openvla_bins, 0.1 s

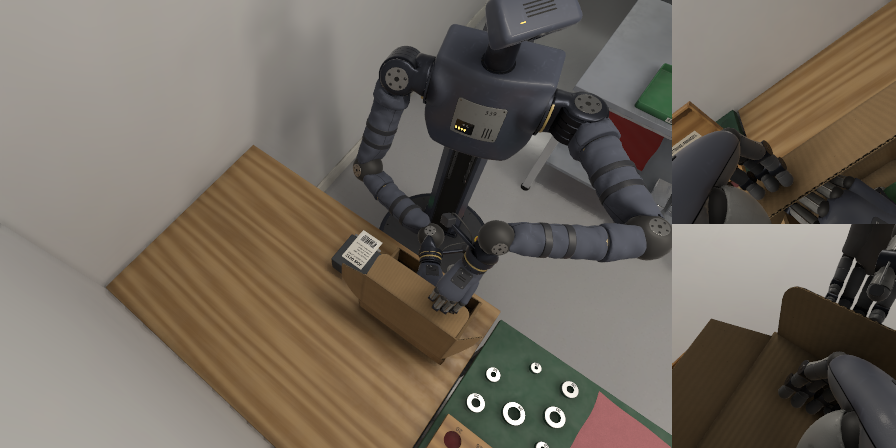R 258 243 1192, -7 99 16, -10 15 -98, 67, tips 15 6 125, 21 88 126, 4 87 126, -13 88 121, -27 89 109. L 259 158 1091, 4 31 95, 64 -74 22, 44, tips 15 -17 124, 21 -73 125, 4 -78 126, -13 -78 122, -27 -79 109. Base. Camera 1386, -5 -44 -89

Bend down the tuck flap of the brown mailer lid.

128 128 128 128 128 128 177 128 128 128 128 128 128 128 128 128 129 128 129 128 129 128 128 128 130 129 129 128 110 128 128 128 128 128 128 128 128 128 128 128 128 128 128 128 128 128 128
